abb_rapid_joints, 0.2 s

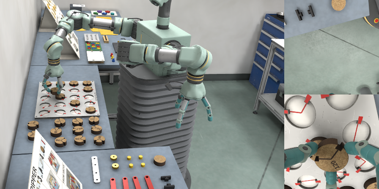R joints 97 28 -109 88 -109 89 -80, 549 -155 62, 0 0 -100, 36 -93 0, 45, tips 0 -31 146, 26 15 146, -27 15 146. L joints 108 16 70 111 -70 -121 0, 209 570 260, 0 0 -100, 0 -100 0, 142, tips 0 82 147, 71 -41 147, -71 -41 147. Torso joints 332. Base. Camera 903 1466 932, -42 -78 -47, -90 44 8
T_ROB_R: MoveAbsJ [97.4,28.5,-109.1,87.7,-109.0,89.1,-80.1], vmax, fine, tool0;
T_ROB_R: g_MoveTo 44.8;
T_ROB_R: Set_thumb [0.0,-30.9,146.1];
T_ROB_R: Set_index [26.1,14.5,145.9];
T_ROB_R: Set_middle [-26.6,14.8,146.0];
T_ROB_L: MoveAbsJ [107.6,16.2,69.6,110.7,-69.9,-121.0,0.0], vmax, fine, tool0;
T_ROB_L: g_MoveTo 142.1;
T_ROB_L: Set_thumb [0.0,82.0,146.6];
T_ROB_L: Set_index [71.1,-41.1,146.5];
T_ROB_L: Set_middle [-71.1,-41.1,146.5];
Set_torso [332.2];
Set_base [0.0,0.0,0.0];

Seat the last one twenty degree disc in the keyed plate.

T_ROB_R: MoveAbsJ [96.3,22.0,-107.6,85.8,-109.5,89.8,-72.3], vmax, fine, tool0;
T_ROB_R: g_MoveTo 30.0;
T_ROB_R: Set_thumb [0.0,-19.9,142.6];
T_ROB_R: Set_index [10.9,6.5,139.6];
T_ROB_R: Set_middle [-11.4,6.3,139.7];
